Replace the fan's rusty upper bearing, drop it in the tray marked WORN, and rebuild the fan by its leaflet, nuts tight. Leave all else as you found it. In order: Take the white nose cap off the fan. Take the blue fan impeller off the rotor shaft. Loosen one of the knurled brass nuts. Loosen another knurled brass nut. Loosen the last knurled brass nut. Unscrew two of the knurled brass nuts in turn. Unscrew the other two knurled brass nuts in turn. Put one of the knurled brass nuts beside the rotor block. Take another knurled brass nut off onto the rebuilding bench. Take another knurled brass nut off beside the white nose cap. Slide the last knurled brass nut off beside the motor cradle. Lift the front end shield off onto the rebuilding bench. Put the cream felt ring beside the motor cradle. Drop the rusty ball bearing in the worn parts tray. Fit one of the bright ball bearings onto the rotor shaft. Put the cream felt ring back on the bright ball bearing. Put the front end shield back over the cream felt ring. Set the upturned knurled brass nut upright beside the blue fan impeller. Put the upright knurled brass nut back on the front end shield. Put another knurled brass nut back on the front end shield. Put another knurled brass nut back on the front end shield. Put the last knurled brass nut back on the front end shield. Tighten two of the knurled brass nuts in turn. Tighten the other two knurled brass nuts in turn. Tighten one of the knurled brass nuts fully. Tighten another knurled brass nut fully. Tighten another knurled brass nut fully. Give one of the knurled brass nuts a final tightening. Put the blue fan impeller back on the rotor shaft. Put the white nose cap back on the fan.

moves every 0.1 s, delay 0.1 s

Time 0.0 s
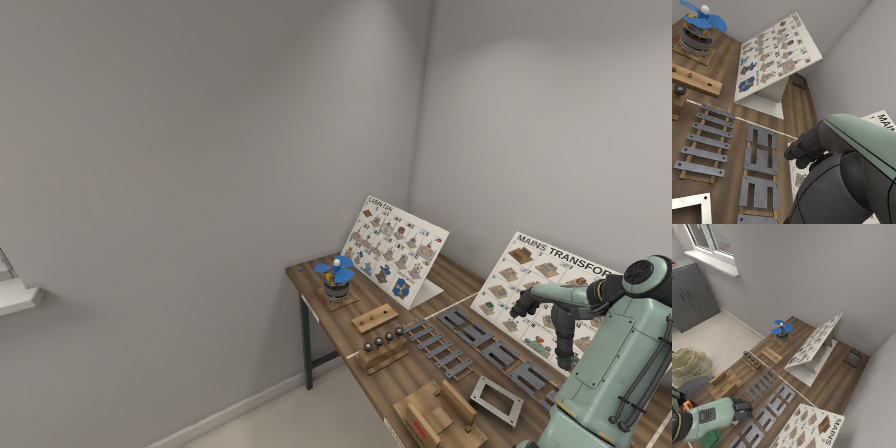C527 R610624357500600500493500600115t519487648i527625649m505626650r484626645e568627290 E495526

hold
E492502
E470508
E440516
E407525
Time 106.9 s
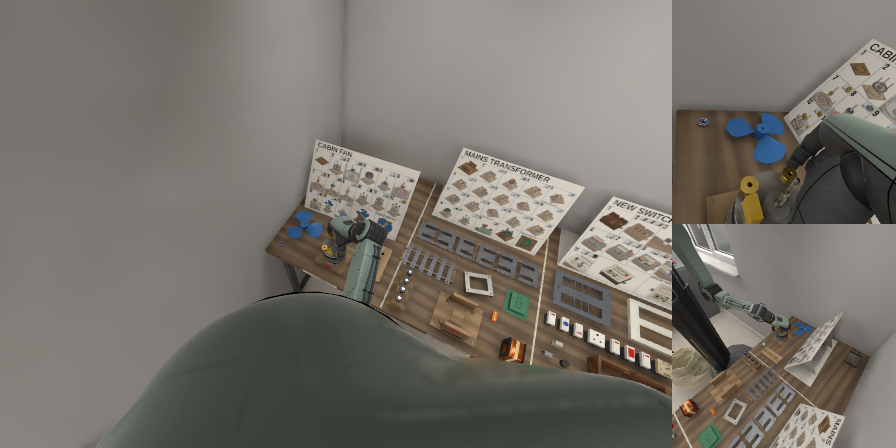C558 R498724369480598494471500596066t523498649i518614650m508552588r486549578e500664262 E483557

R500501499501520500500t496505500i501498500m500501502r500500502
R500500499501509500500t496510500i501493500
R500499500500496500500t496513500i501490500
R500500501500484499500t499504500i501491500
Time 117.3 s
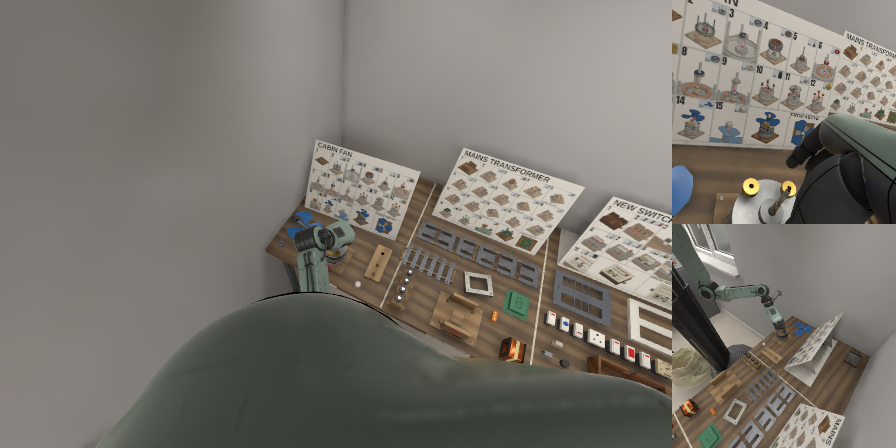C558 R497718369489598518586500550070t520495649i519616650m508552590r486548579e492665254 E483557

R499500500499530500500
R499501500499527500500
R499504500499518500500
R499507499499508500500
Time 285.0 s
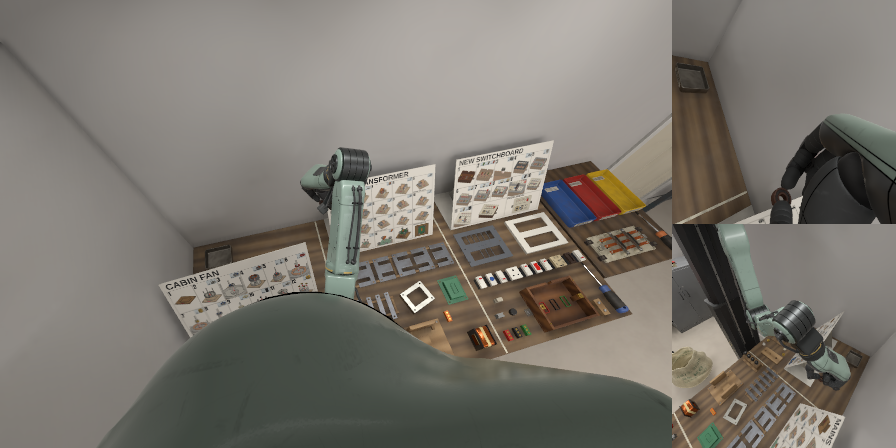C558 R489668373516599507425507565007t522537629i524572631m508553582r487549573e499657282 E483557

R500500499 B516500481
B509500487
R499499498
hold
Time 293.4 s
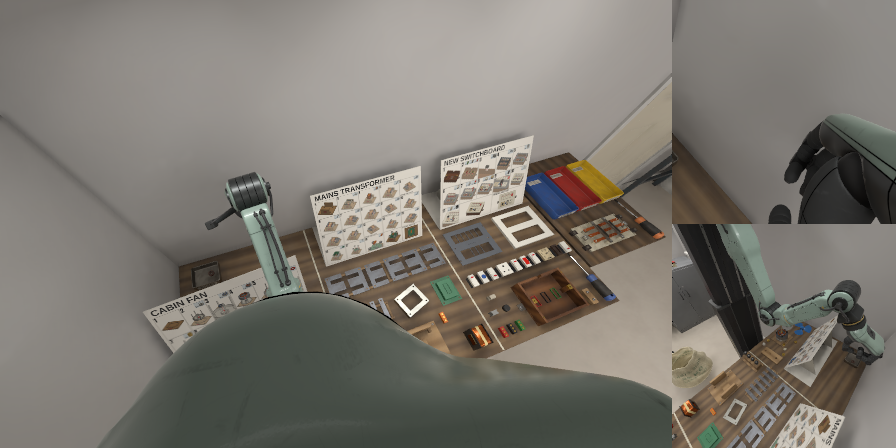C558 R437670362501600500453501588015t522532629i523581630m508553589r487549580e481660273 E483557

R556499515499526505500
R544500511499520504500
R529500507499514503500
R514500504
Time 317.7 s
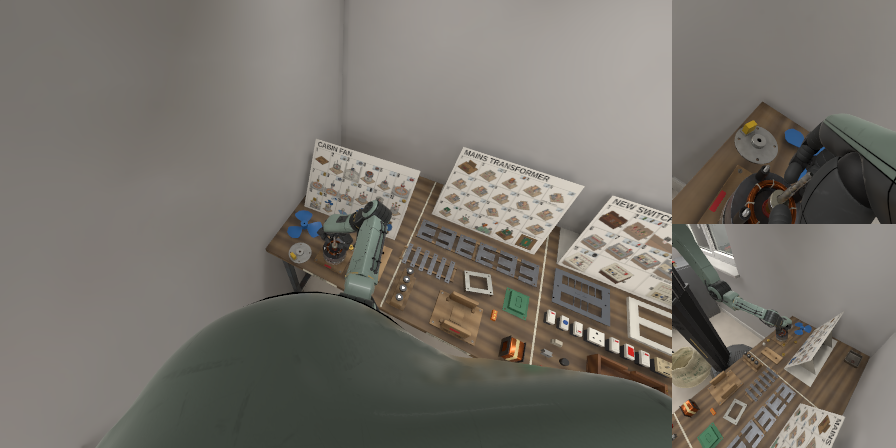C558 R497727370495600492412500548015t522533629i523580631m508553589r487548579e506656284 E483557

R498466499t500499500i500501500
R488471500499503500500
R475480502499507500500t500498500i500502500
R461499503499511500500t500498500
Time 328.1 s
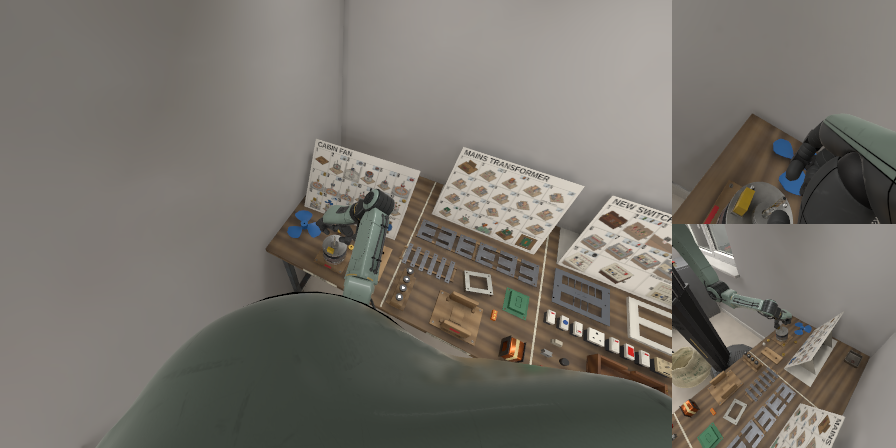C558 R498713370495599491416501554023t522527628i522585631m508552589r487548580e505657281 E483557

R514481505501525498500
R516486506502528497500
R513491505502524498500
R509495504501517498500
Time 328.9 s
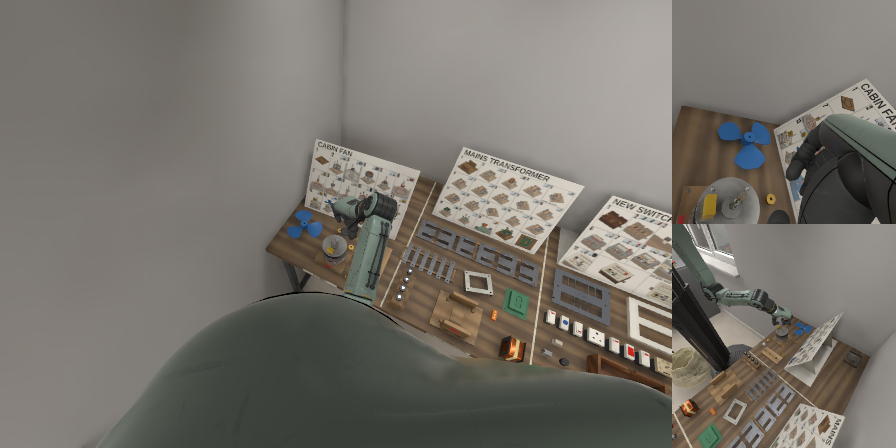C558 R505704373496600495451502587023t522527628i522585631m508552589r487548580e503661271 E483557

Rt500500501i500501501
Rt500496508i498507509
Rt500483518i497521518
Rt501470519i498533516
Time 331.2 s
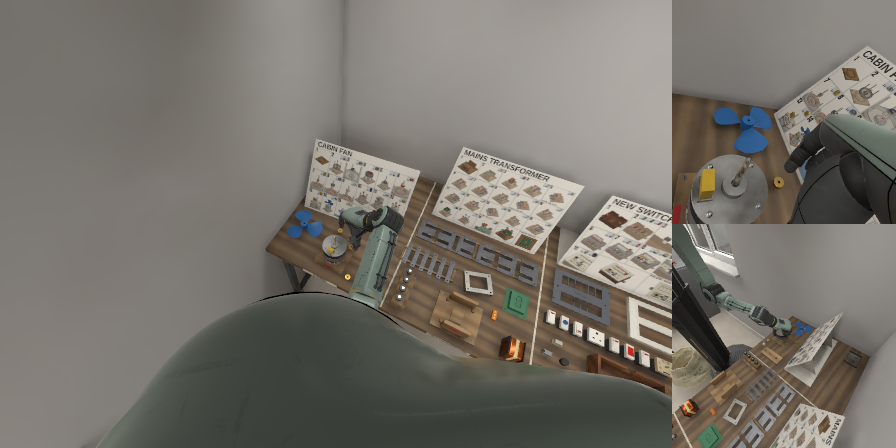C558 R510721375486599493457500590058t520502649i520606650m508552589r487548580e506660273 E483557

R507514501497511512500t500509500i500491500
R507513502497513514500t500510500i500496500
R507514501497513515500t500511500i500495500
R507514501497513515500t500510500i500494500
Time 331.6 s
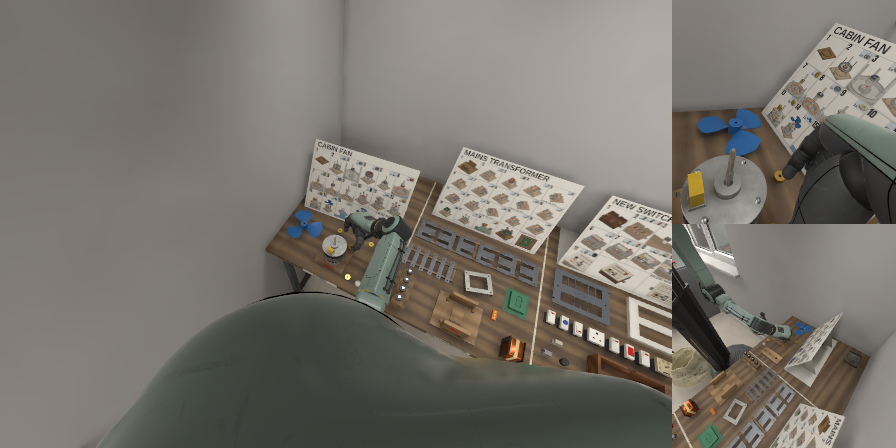C558 R512727376466594493474497596043t520512649i520597650m508552589r487548580e509659275 E483557

R507516501497514515500t500510500i500491500
R507518501497513514500t500510500i500489500
R506519501497511512500t500510500i500490500
R505519501498510510500t500503500i500496500
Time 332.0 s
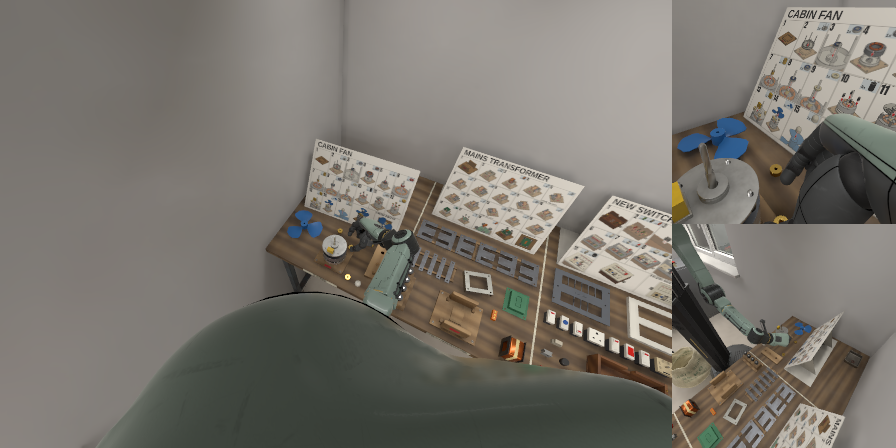C558 R514734377445583498493499600026t520525649i520587650m508552589r487548580e514657278 E483557

R503515501499506505500t500503500i500496500
R501511499t500499500i500499500
R500505500t501506499i501493499m500500499r500500499
R500502499500500500500t500501500i500499500m500500501r499500500
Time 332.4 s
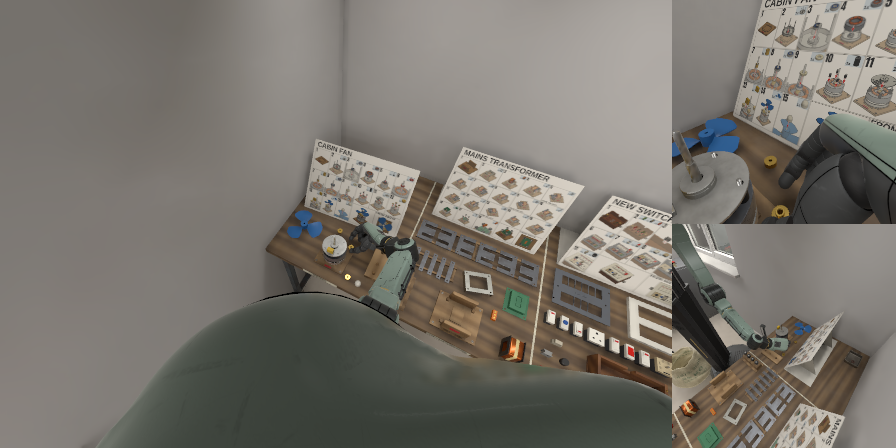C558 R515740377439579500501500600021t520528649i520583650m508552589r487548580e517655281 E483557

R500500500t500503500i500497500
Rt500511498i501490498m500500498r500500498
R499501500t500501500i500499500m500501500r500500501
R500506500t500501500i499500500
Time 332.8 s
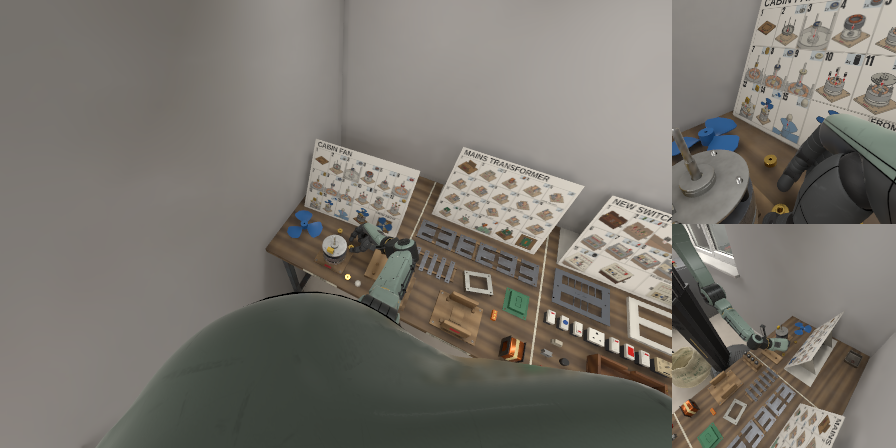C558 R515740377439579500501500600010t520535648i521575649m508552588r486548578e517655282 E483557

R500512500t500496501i499506501m500500502r500500501
R500512501
R500510501
R500505500t500499500
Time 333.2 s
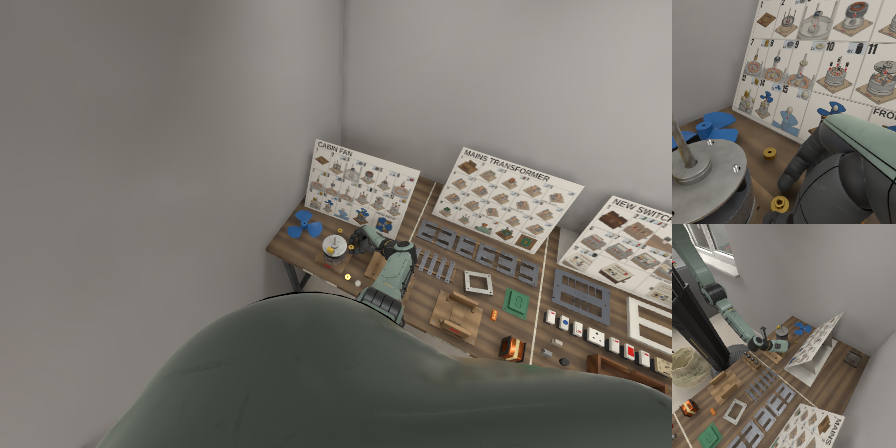C558 R515744377438579500500500600014t520533649i520580650m508553590r486548580e519652285 E483557

R500502499
Rt498499500
Rt498501500
Rt498504500i500496500
Rt498508500i501493500
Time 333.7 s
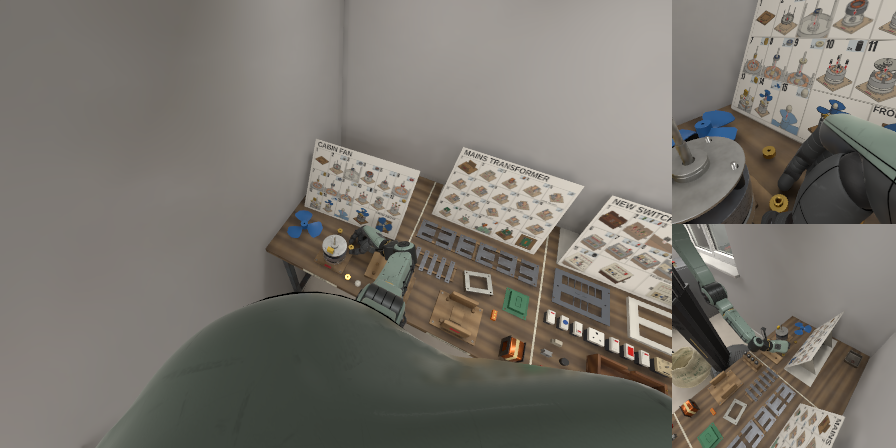C558 R515745377439579500500500600014t521533648i520580650m508552590r486548580e520651287 E483557

Rt498504500i501491500
Rt498505500i501496500
Rt498500500i500501500
Rt498505499i500497499m500500499r500500499
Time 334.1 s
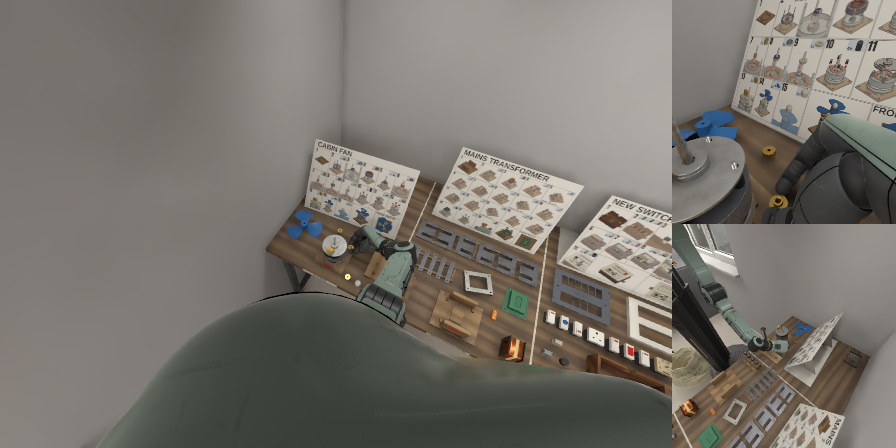C558 R515745377439579500500500600008t522536649i521573650m508552590r486548580e520651287 E483557

Rt499510497i501492498m500499496r500500497
Rt499513496i502488496r500500496
Rm500500496
Rt499512497i502489497m500500496r500500497
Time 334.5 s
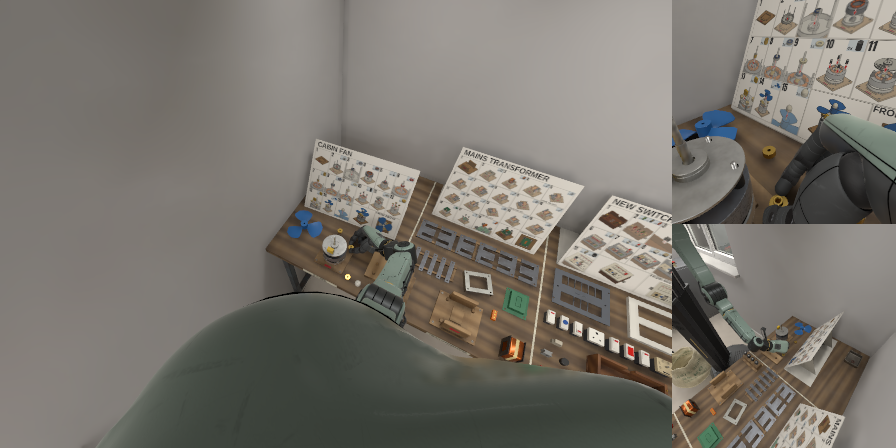C558 R515745377439579500500500600004t522539648i522572649m508552586r486548576e520651287 E483557

Rt499510497i501492498m500500496r500500497
Rt498506499i500497500m500500496r500500497
Rt499504499m500500498
Rt500502500i500499500m500500501r500500501
Rt500500499i500499500m500500502r500500502
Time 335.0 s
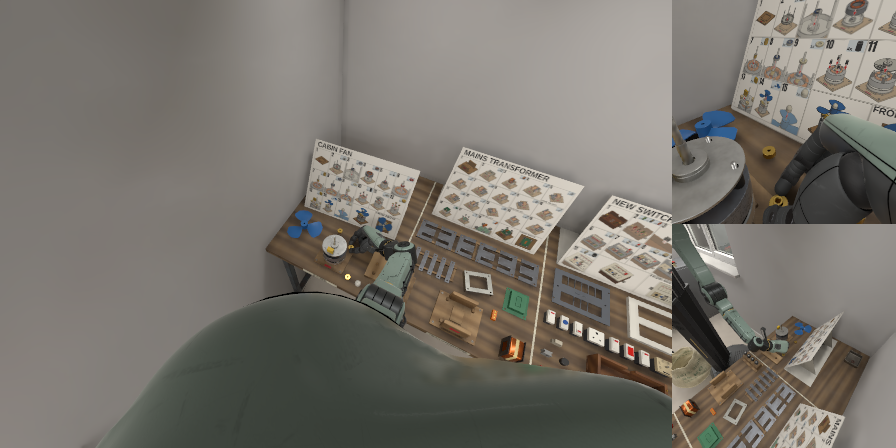C558 R515745377439579500500500600005t522538649i522572650m508552581r486548572e520651287 E483557

Rt500500499i500500499m500500502
Rt500499499
Ri500501499
Rt500497501i500503500
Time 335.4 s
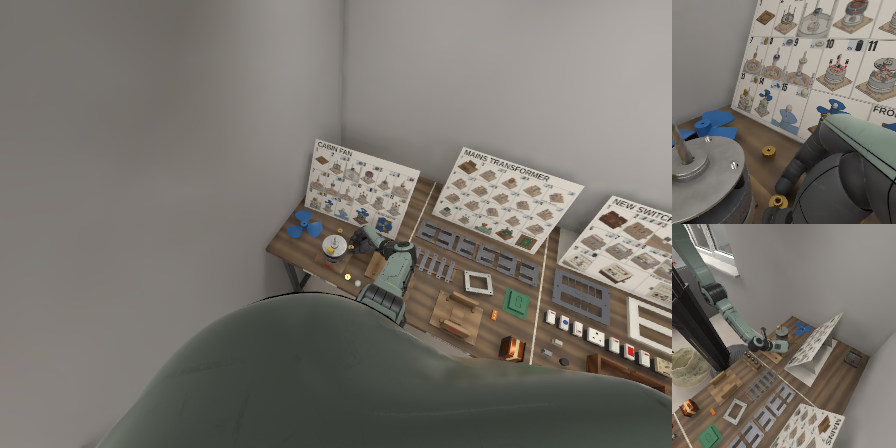C558 R515745377439579500500500600008t522536648i522573649m508552584r486548574e520651287 E483557

Rt499497501
hold
R500502499
R499503499t497500500i499501500m500500506r500500505
R499503499t496504500i499498500
hold
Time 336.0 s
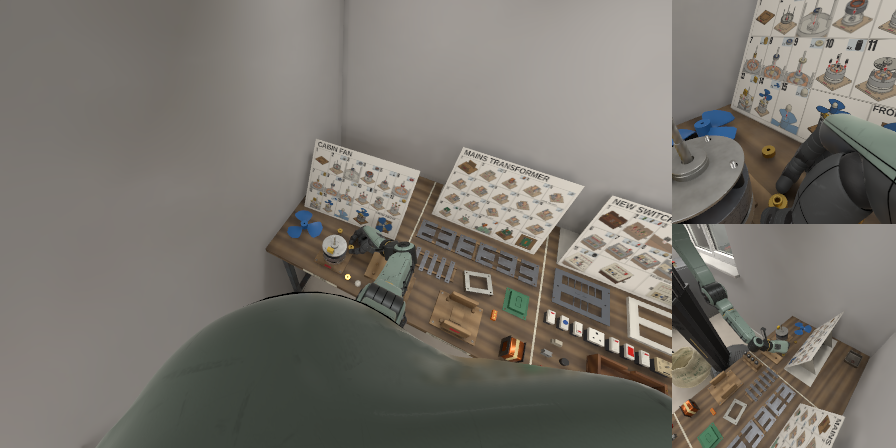C558 R515745377439579500501500600009t523536648i522576650m508552585r486548575e520651287 E483557

hold
Rt496501500i500502500
Rt496503499i500498500
Rt497507498i501494499m500500497r500500497
Rt497510497i501490498m500499496
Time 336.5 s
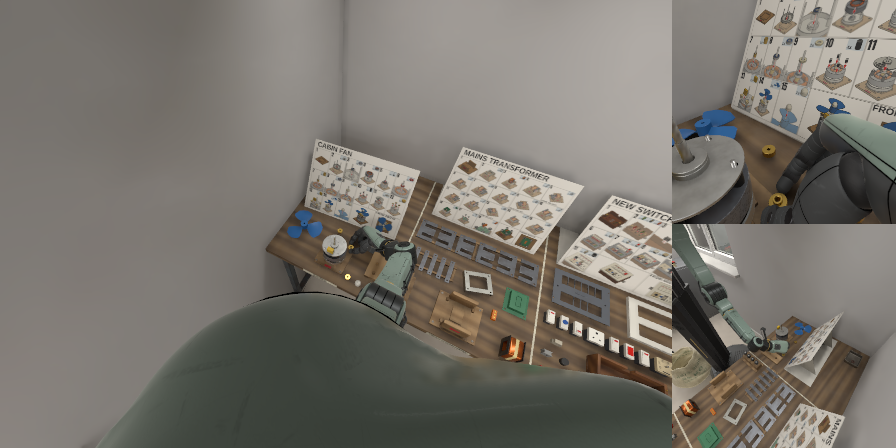C558 R516745377438579500500500600008t523537649i521576650m508552590r486548579e521651288 E483557

Rr500500496
Rt497510497m500500496r500500497
Rm500500496r500500497
Rm500500496r500500497
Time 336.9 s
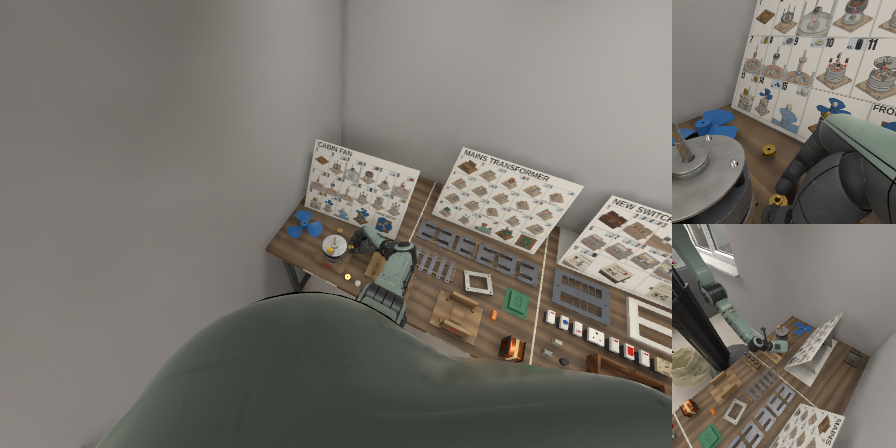C558 R515745377438579500500500600005t524538648i521573650m508552584r486549575e521651288 E483557

Rm500500496r500501497
hold
R499500501m500500496r500501497
R499498501
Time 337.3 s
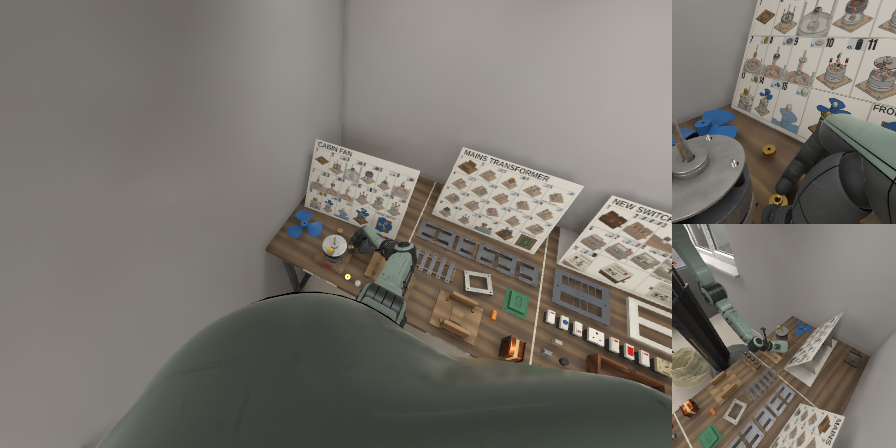C558 R515745377439579500500500600005t523539648i521573650m508552580r486549571e520651288 E483557

R499495500t498510498m500501497r500501497
R500492500t499508498i501494498
R500494500t500505499m500502499r500501498
Rt501501500i500498499r500501500
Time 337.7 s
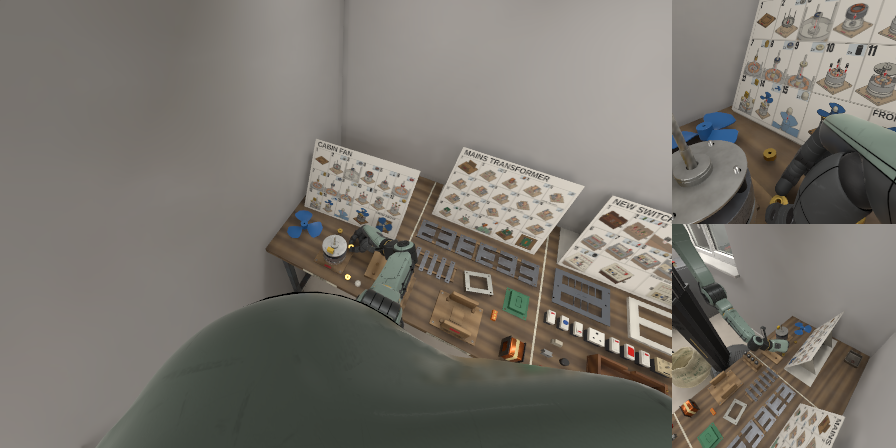C558 R515743377439579500501500600002t521541648i521572650m508553577r486551568e519653284 E483557

Rm500500502r500500502
R500500500m500499503
R501500500t501503499r500499502
R505502498500498500500
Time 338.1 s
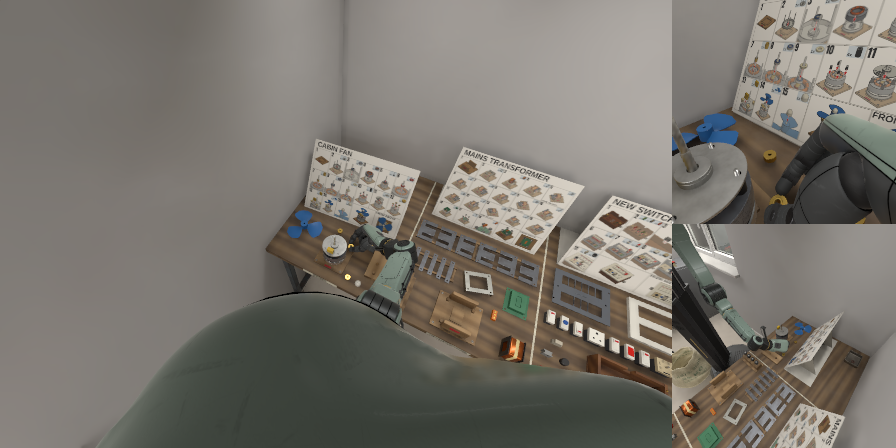C558 R515743377439579500500500600004t521540648i521573649m508553579r486551570e518653284 E483557

R508504497500497500500r500500501
R507505498500498500500
R504506498500499500500t500502500
Rt500501500i500499500
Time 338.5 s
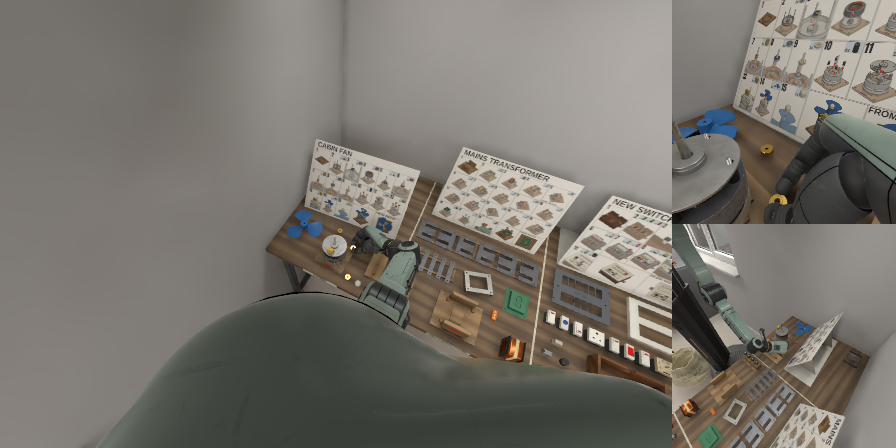C558 R518744376438579499497500600003t523541648i521573649m508553579r486550571e522650288 E483557

R500502499t498499500i500499500r500500499
Ri500500499
Rt498498500i500500499
Rt498497500i500501500
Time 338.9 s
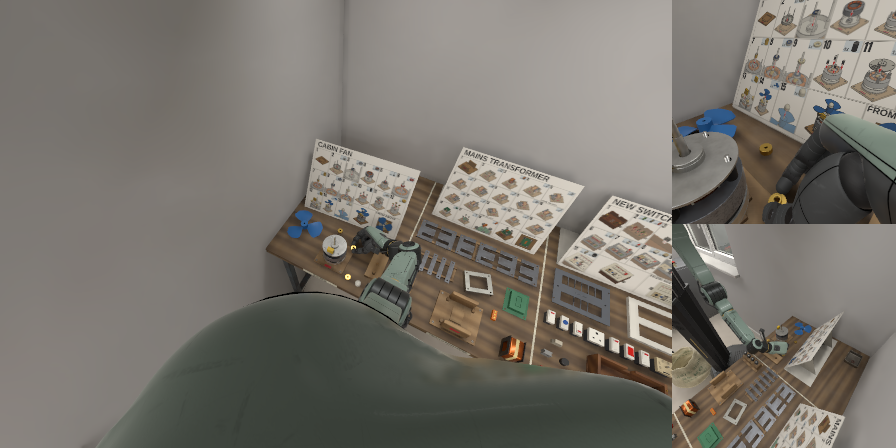C558 R518745376439579499497500600004t524541648i521575649m508553579r486550570e523649289 E483557

Rt498496500i500502500
hold
Rt499498500
R500501499t499500500
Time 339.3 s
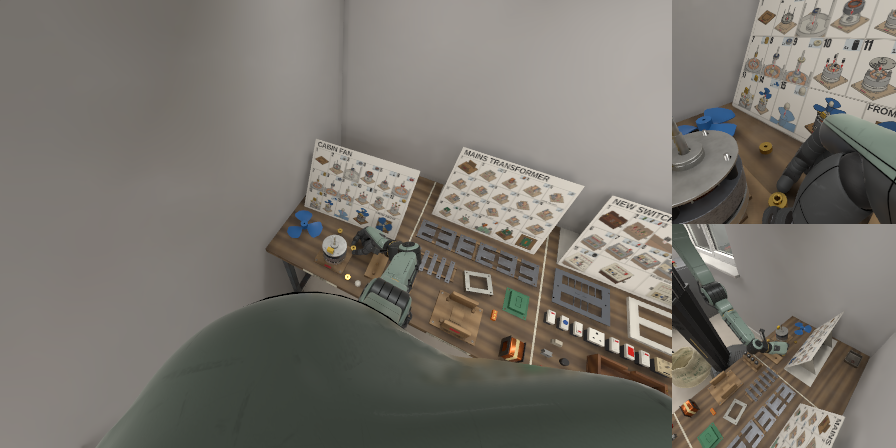C558 R518745376439579498497500600009t522537648i521577649m508553579r486550570e523649289 E483557

R500502499
Rt500501500
R500501500
R500501499t498499501i499502501m499500510r500498510
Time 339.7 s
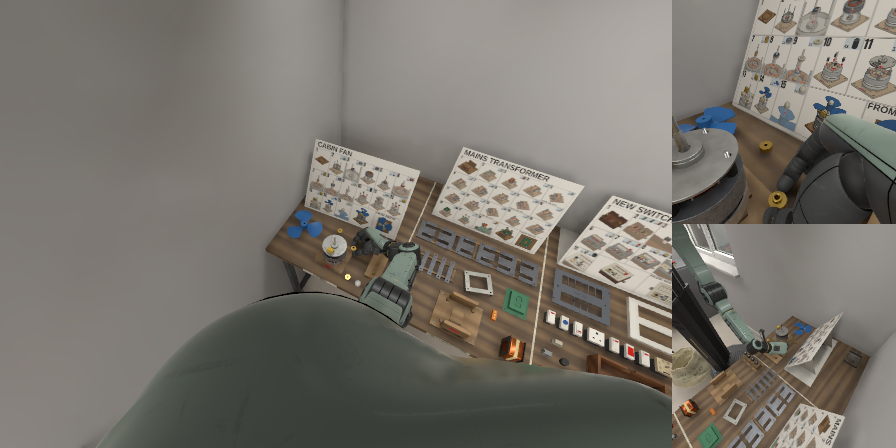C558 R518746375439579499497500600009t521537648i521577649m508553579r486550570e524649290 E483557

Rt498503501i500499501
Ri500498501
Rt499505500i500495500
Ri500494500m500500501
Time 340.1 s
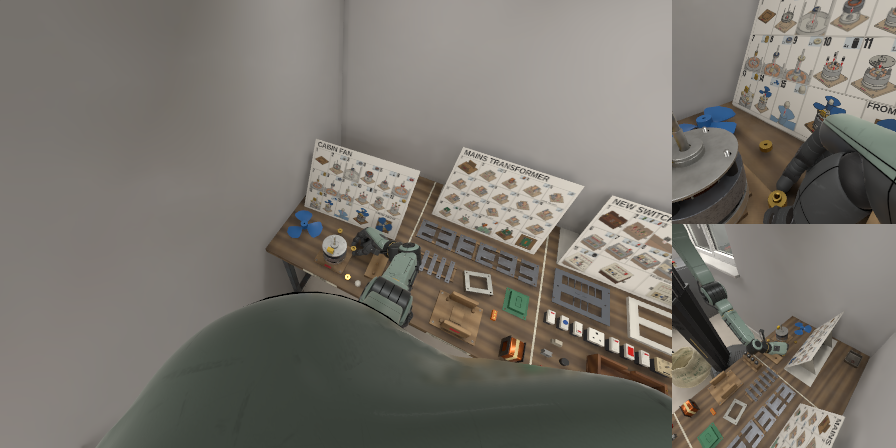C558 R518746375439579498497500600008t520538649i521577650m508553589r486548580e524649290 E483557

Rt499505499i500496499
Rt500509497i501493498m500500498r500500498
Rt501514495i502490496m500500496r500500496
Ri502490497
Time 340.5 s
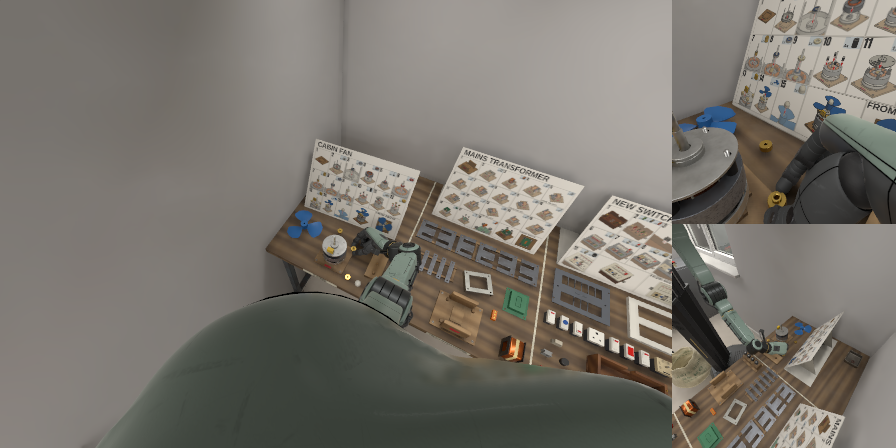C558 R518746375439579498497500600006t520538649i521574650m508553589r486548579e524649290 E483557

Rt501515496i502489497m500500496r500500496
R500499501t501513497m500500496r500500497
R500496501r500500497
R499493500m500500496r500501497
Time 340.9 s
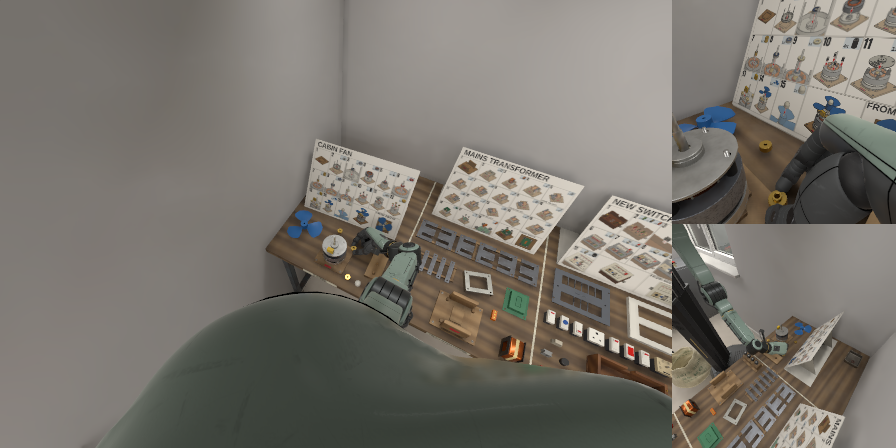C558 R518745375439579498497500600005t520540649i521575650m508553583r486549574e524649290 E483557

R499490500
R500493499m500500496r500501497
hold
Rm500500497r500501497
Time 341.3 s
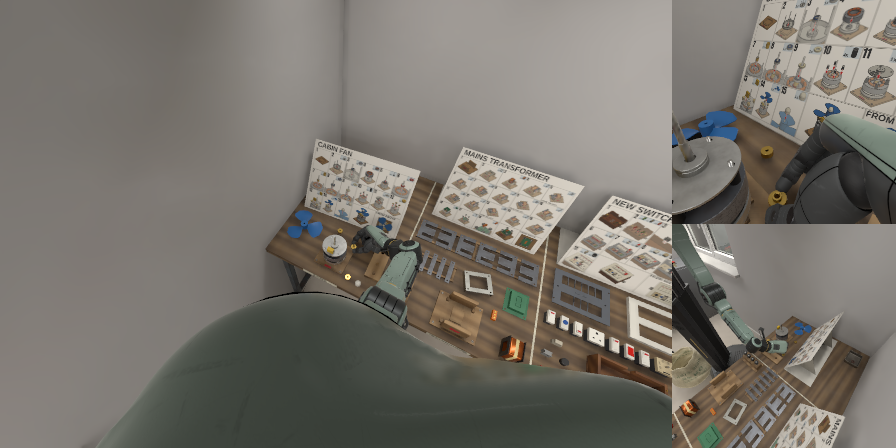C558 R518742375439579498497500600005t520540649i521575650m508553579r486550571e521652286 E483557

Rm500501497
R500498501
R500488500r500501499
R499477499
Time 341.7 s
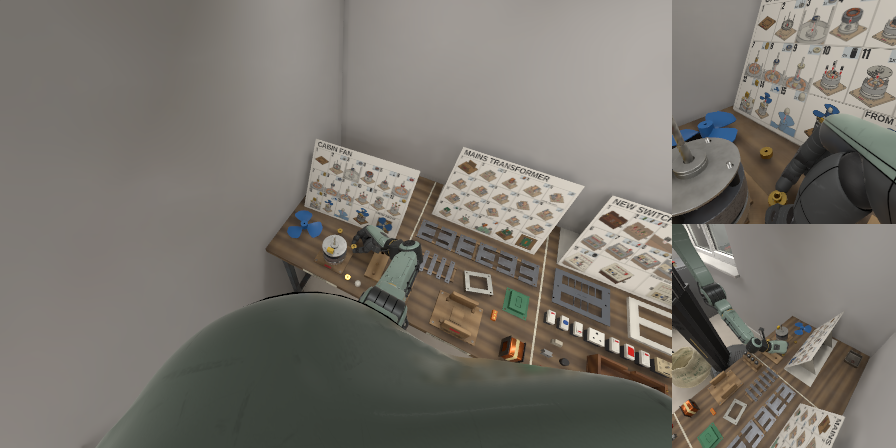C558 R518742375439579498497500600005t520540649i521575650m508554576r486551568e521652285 E483557

R499469499
R499464500
R500461500
R500455500
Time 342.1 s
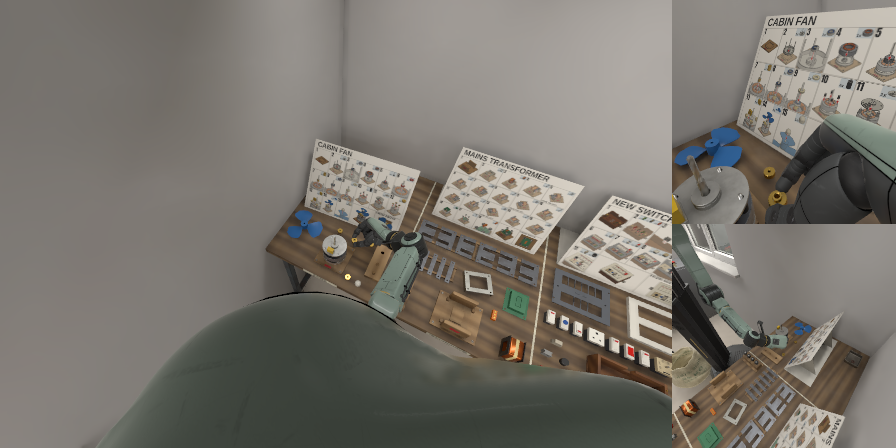C558 R518727375439579499498500600005t520540649i521575650m508554576r486551568e516657277 E483557

R499449500
R492449500500499499500
R482455499501498495500
R473468499503497487500
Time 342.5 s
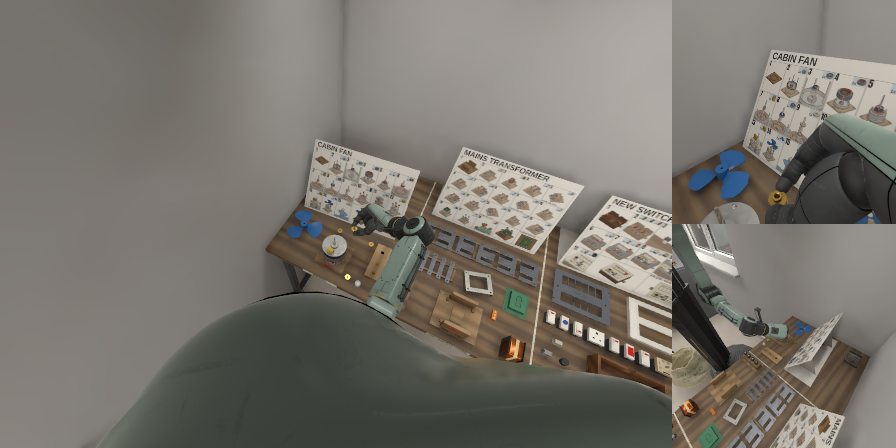C558 R516706375441581499497499600005t520540649i521575650m508554576r486551568e512660272 E483557

R466484499504495478500t502512496
R462496498505494474500
R461504498506495474500
R461508498506495475500
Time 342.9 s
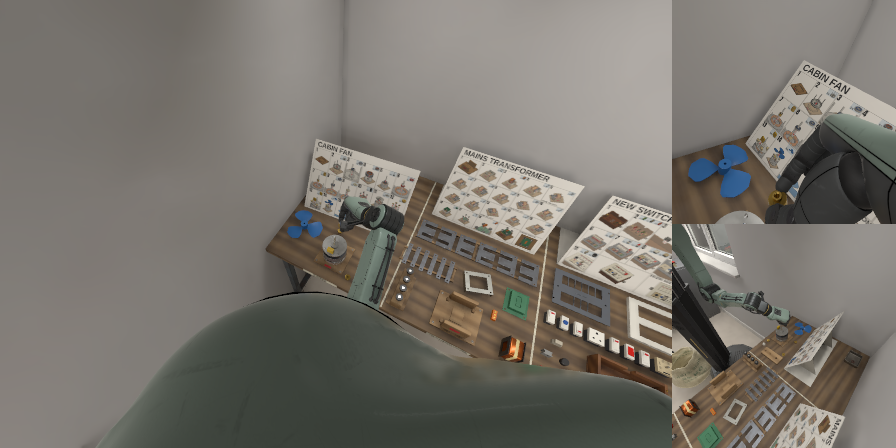C558 R503701375472596502490495599005t520540648i521575650m508554576r486551568e503663265 E483557

R462509497505495476500
R463510497505496477500
R464510498506496477500
R464511497505495478500
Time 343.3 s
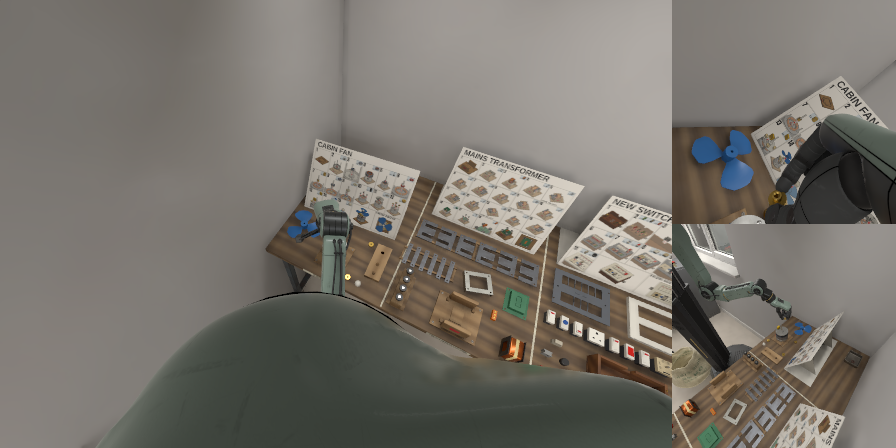C558 R487705374508599508481493598005t520540648i521575650m508554576r486551568e494665256 E483557

R465511497505495478500t502512497
R465512497505496478500
R465513497505496478500
R466514498505496477500
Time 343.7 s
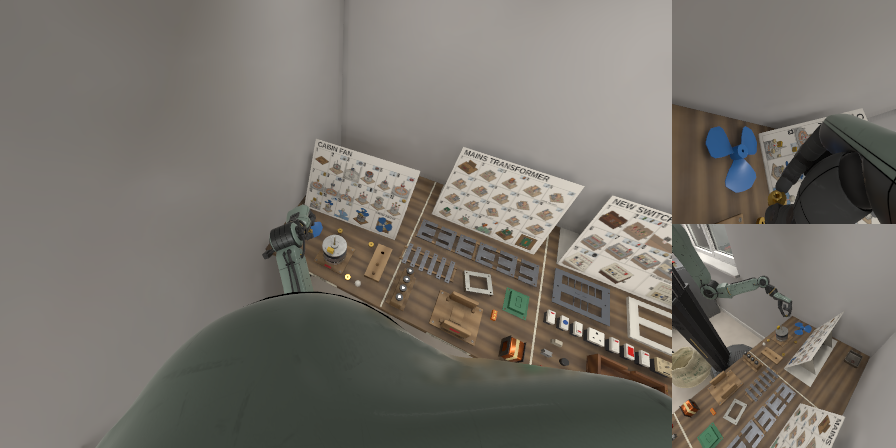C558 R473710373540590517473495596005t520540649i521575650m508554576r486551568e490665254 E483557

R467517498505495476500
R469520498505495476500
R475523498505496480500
R481525498503497487500
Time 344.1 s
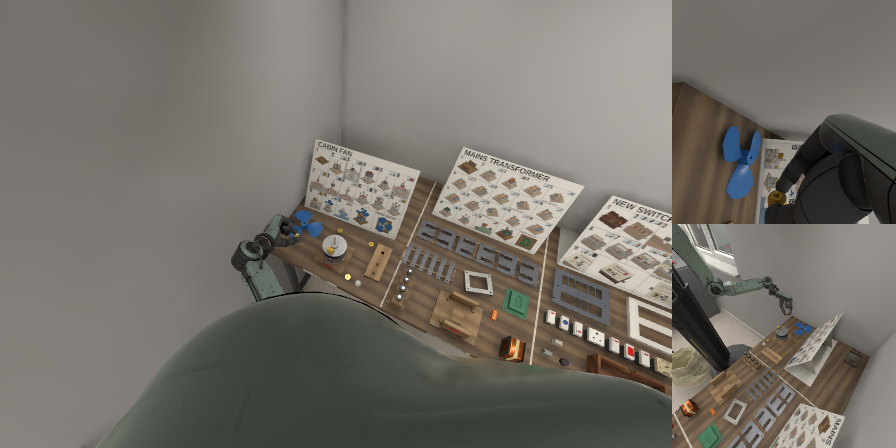C558 R460717373568568526465499594005t520540649i521575650m508554576r486551568e483664259 E483557

R486527498501498494500
R491527500
R495529500
R498529500
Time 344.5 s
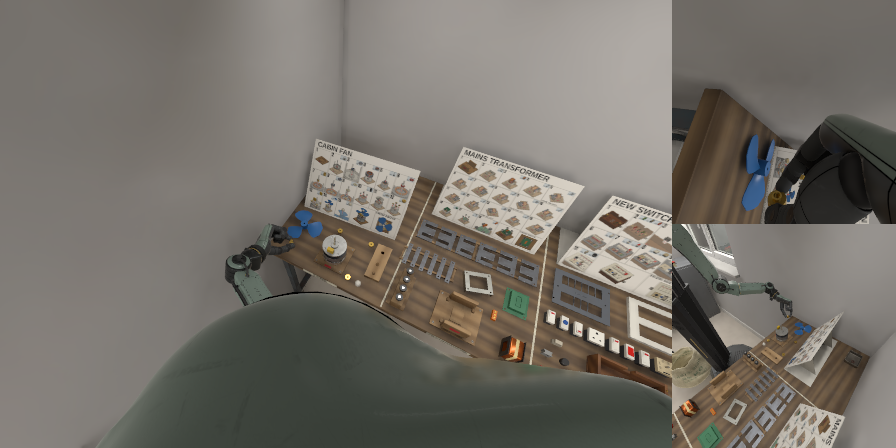C558 R455729373573561529463500593005t520540649i521575650m508554576r486551568e477662264 E483557

R499530499
R499528499
R500520500
R500511500
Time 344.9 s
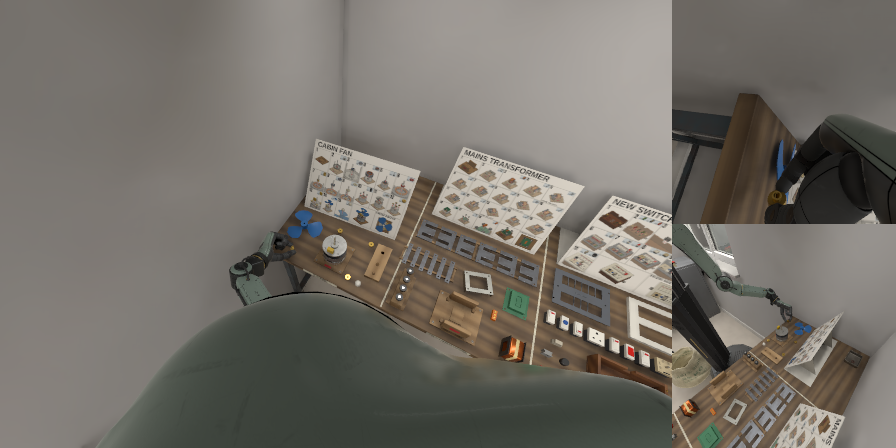C558 R455741372573562529463500593005t520540649i521575650m508554576r486551568e472660269 E483557

R500504500
hold
hold
R500505500
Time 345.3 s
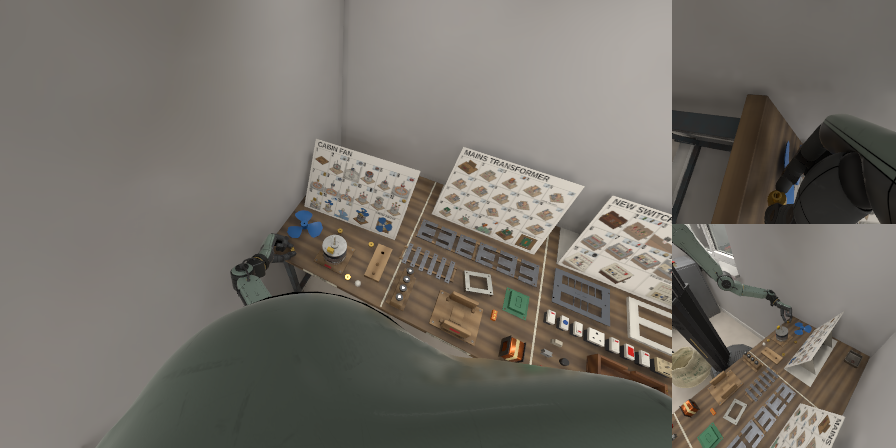C558 R454743372573562529463500593005t520540649i521575650m508554576r486551568e471659271 E483557

R500509500
R500508500
R500505500t502509498i501490497
R500502500t500503499i500497499
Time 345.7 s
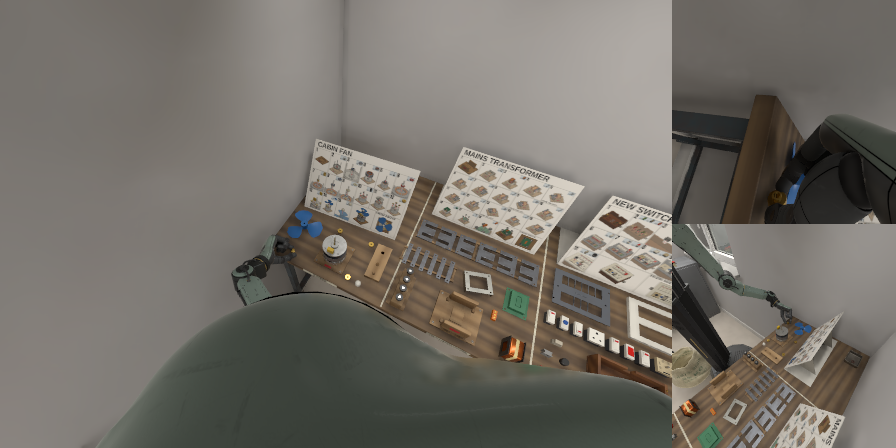C558 R455746372573562529463500593005t520540649i521575650m508554576r486551568e470658272 E483557

Rt500499500i500501500
hold
Ri500501500
Rt500499500i500501500
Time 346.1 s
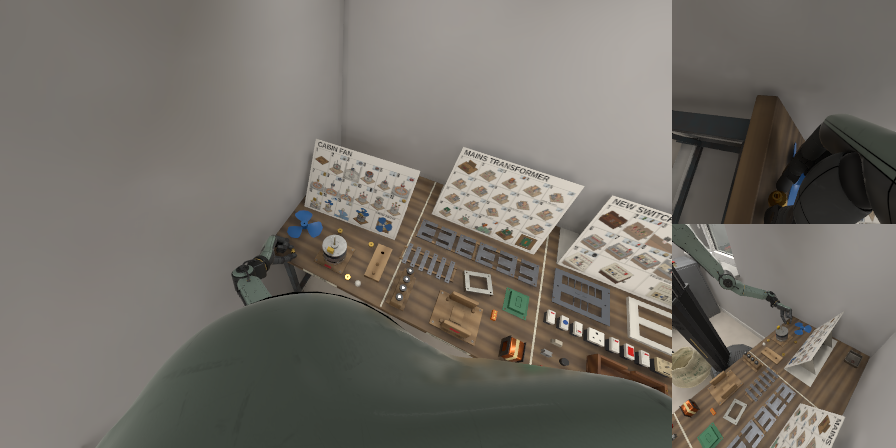C558 R454747372573562529463500593008t520538649i521577651m508554576r486551568e469658273 E483557

Rt501497500i500503500
Rt500493500i499505500m500499503r500499503
Ri499503500m500500505r500498507
Rt499496500m500500507r500497508
